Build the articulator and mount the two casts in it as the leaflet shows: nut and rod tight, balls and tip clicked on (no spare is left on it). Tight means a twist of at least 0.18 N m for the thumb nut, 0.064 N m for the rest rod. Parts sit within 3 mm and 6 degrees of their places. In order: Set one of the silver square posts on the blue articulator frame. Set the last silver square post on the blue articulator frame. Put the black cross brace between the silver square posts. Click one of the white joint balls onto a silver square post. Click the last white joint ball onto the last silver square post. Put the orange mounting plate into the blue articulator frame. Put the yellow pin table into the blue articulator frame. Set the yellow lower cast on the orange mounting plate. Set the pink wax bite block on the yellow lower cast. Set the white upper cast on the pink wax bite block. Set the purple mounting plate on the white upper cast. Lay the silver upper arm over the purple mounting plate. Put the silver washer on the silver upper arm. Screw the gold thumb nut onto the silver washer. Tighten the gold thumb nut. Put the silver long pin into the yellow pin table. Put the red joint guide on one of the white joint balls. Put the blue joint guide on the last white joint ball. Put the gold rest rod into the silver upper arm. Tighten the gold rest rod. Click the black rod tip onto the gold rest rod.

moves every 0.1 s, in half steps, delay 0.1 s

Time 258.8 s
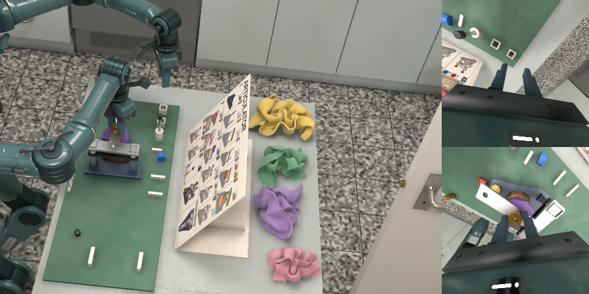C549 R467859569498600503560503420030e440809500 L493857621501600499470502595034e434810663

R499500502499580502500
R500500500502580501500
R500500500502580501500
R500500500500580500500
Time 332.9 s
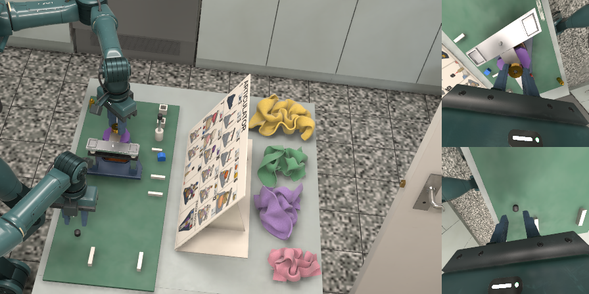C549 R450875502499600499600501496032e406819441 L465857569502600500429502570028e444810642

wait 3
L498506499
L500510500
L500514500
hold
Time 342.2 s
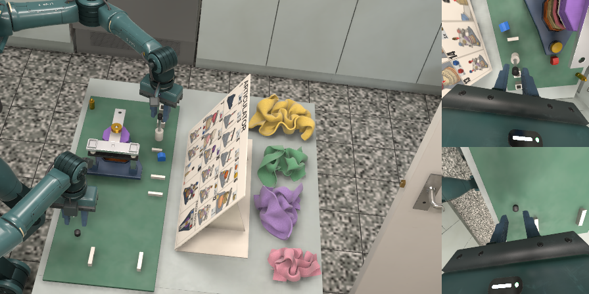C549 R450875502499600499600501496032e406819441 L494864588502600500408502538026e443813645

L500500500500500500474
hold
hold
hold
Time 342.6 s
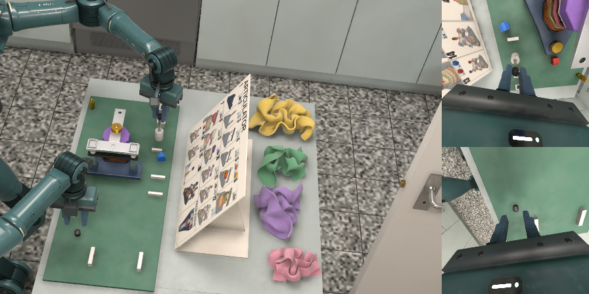C549 R450875502499600499600501496032e406819441 L494864588502600500408502538013e443813645

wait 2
L500498500
L500494500
L500488500
L500486500
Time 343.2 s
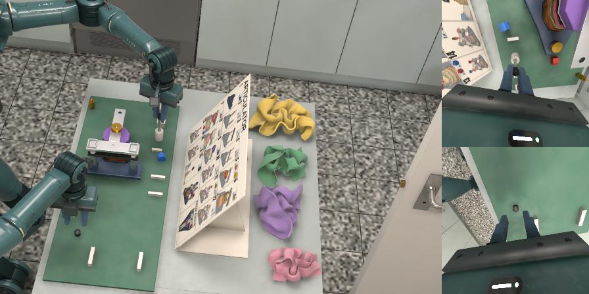C549 R450875502499600499600501496032e406819441 L494863588502600500408502538012e443813645

L500488500
L500490500
L500488500
L500488500
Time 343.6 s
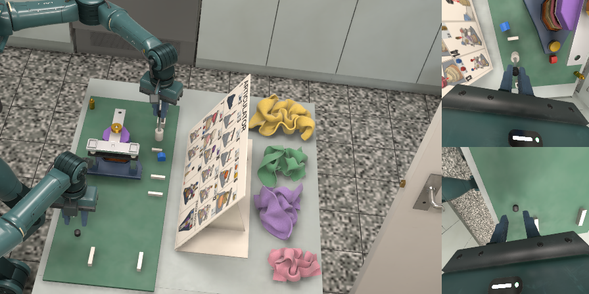C549 R450875502499600499600501496032e406819441 L494860588502600500408502538012e443812645

L500488500
L500488500
L500488500
L501488498
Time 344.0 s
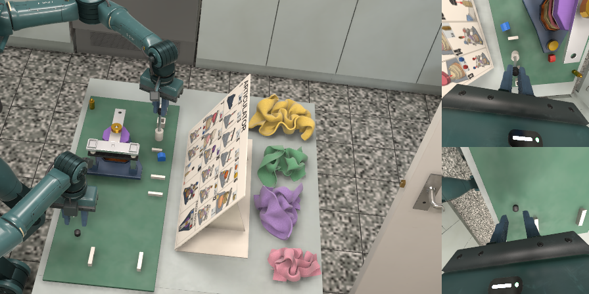C549 R450875502499600499600501496032e406819441 L494858588502600500408502538012e443811644

L501490498
L500490500
L499488502
L502488501
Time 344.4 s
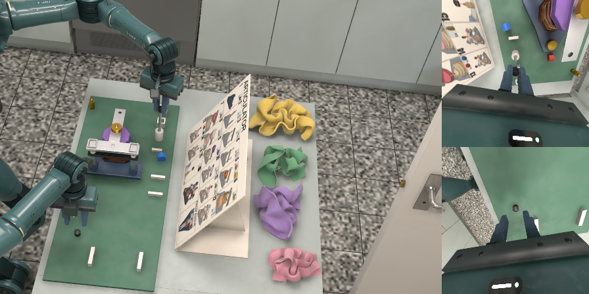C549 R450875502499600499600501496032e406819441 L494855588502600500408502538012e443809644

L502488501
L500490500
L500494500
hold
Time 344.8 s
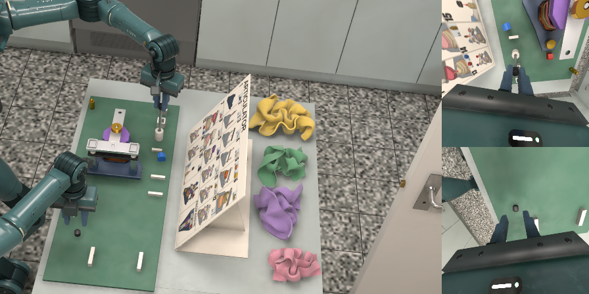C549 R450875502499600499600501496032e406819441 L494853588502600500408502538012e443808644

hold
L498480499
L494456499
L489434499
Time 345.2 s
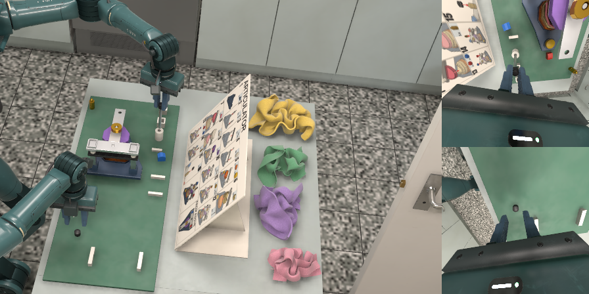C549 R450875502499600499600501496032e406819441 L494849588502600500408502538012e443806644

L484424501
L465430498e489460513
L442444496e482456527
L425468494
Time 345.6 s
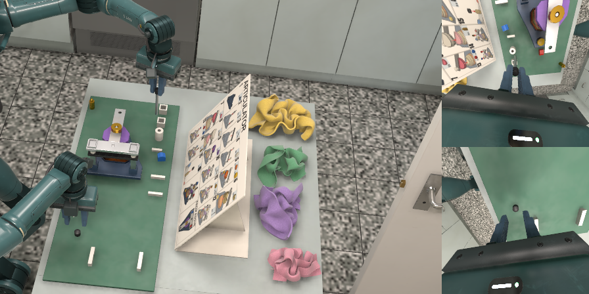C549 R450875502499600499600501496032e406819441 L488835588502600500408502538012e441798646

L416486494e478476540
L420498494e478474536
L431502495
L453512496
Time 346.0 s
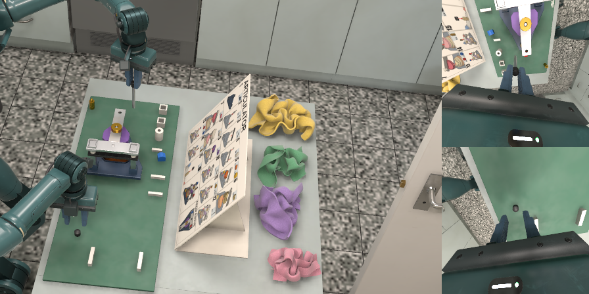C549 R450875502499600499600501496032e406819441 L470833586503600500408502538012e436793654

L475518496
L489514499
hold
L500500500
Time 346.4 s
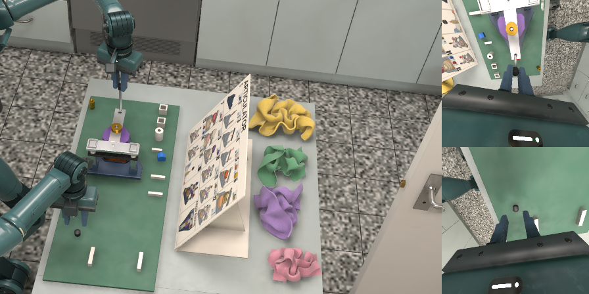C549 R450875502499600499600501496032e406819441 L466835586502600500408502538012e436795656

hold
hold
L500502500
L500504500
L501506498
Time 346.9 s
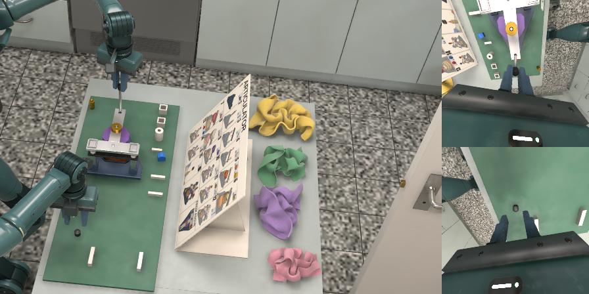C549 R450875502499600499600501496032e406819441 L466836586502600500408502538012e436795655

L499506497
L499508497
L498510499
L499510502
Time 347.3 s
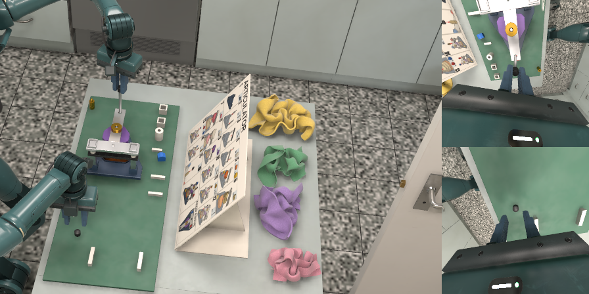C549 R450875502499600499600501496032e406819441 L466837586502600500408502538012e436796655

L499510502
L498510499
L500510500
L500506500
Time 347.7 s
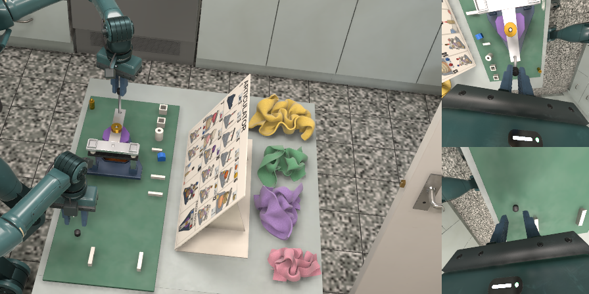C549 R450875502499600499600501496032e406819441 L466840586502600500408502538012e436797656

L500504500
hold
L500502500
hold
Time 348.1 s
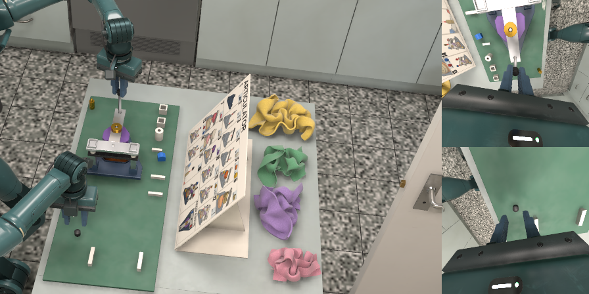C549 R450875502499600499600501496032e406819441 L466840586502600500408502538012e436797656

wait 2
L500508500
L502518501
L500528500
L500536500
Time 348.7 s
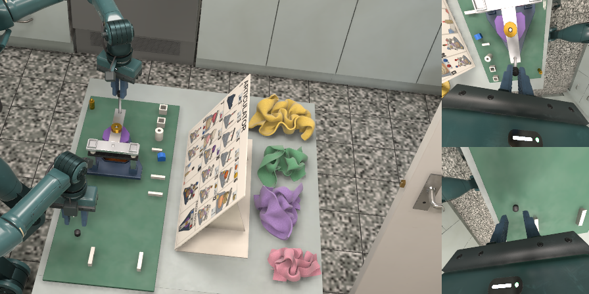C549 R450875502499600499600501496032e406819441 L466843586502600500408502538012e436799656

L500540500
L500540500
L500536500
L500530500
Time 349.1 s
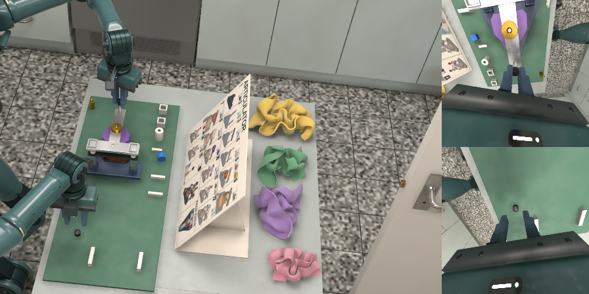C549 R450875502499600499600501496032e406819441 L466851586502600500408502538012e437803657

L500522500
L500514500
hold
hold
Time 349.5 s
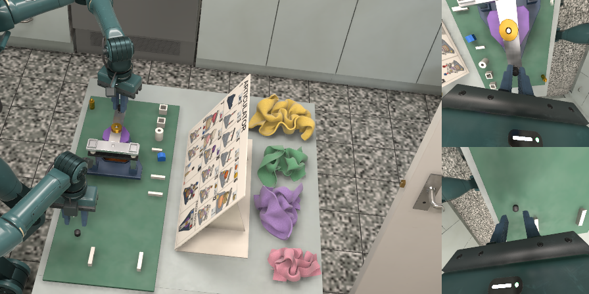C549 R450875502499600499600501496032e406819441 L466856586502600500408502538012e437804657

L500500500
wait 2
L500502500
L500504500
L498506499
L498506499
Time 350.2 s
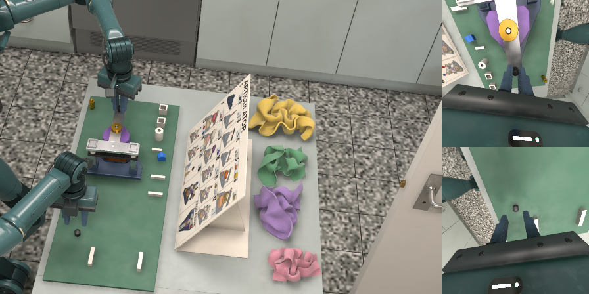C549 R450875502499600499600501496032e406819441 L466856586502600500408502538012e437805657

L500506500
L500500500
hold
hold
hold
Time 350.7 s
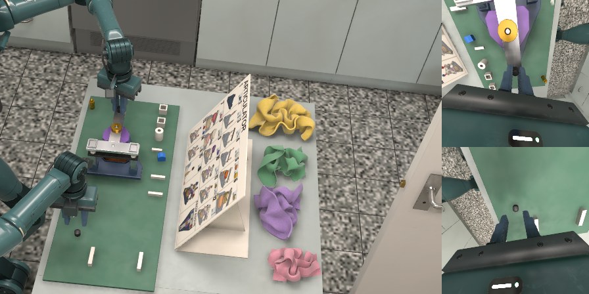C549 R450875502499600499600501496032e406819441 L466857586502600500408502538012e437805657

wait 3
L503500499
hold
L501500498
hold
L500502500
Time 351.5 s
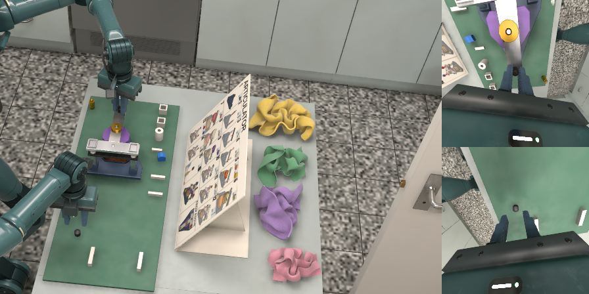C549 R450875502499600499600501496032e406819441 L466857585502600500408502538012e437805657

L500504500
hold
L500506500
L500508500
L500500500
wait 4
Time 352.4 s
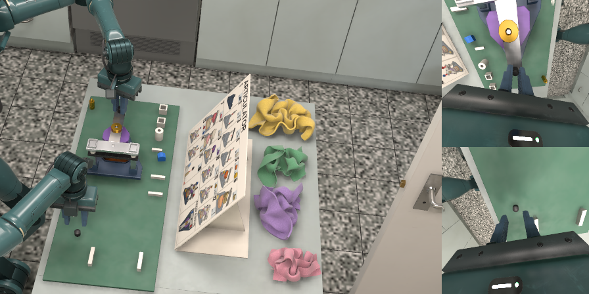C549 R450875502499600499600501496032e406819441 L466857585502600500408502538012e437805657

hold
L501500498500500500518
hold
hold
hold
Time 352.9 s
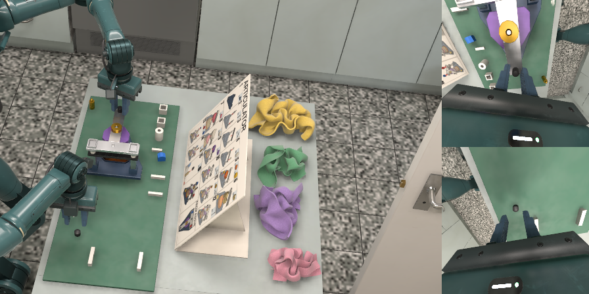C549 R450875502499600499600501496032e406819441 L466857585502600500408502538030e437805657

hold
hold
L499482502
L499464506498498499500
L498466517493492501504
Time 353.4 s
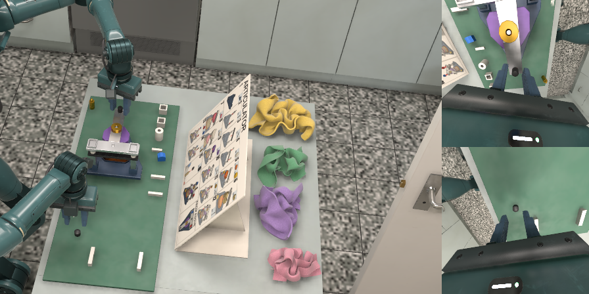C549 R450875502499600499600501496032e406819441 L466854585502600500408502538030e437803657

L497478528487488504500
L501492534479484505500
L499502538477482506500
L498508539476480508500
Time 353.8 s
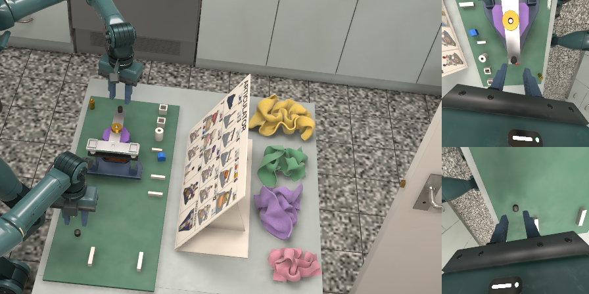C549 R450875502499600499600501496032e406819441 L466850591500599489404503528034e430806667

L500508540474480507500
L500508540475480505500
L499512538477480506503
L498530530479484505500
